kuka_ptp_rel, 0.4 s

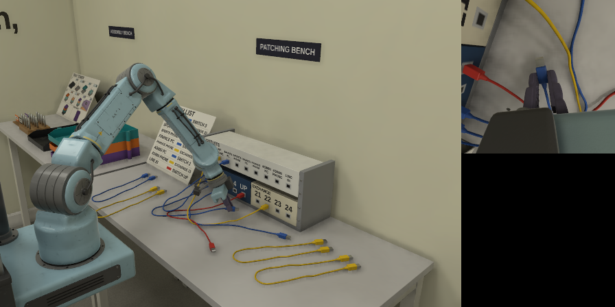R joints -31 56 -34 107 27 13 30, 609 8 796, 28 -32 -91, -74 -67 1, 14. Torso joints 512. Base. Camera -251 -969 1446, 62 71 -33, 75 -66 0

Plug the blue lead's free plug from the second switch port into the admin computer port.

PTP_REL {A1 7.71, A2 -7.19, A3 6.45, A4 1.16, A5 -6.68, A6 -3.03, A7 -10.59}
GRIP(8.0)
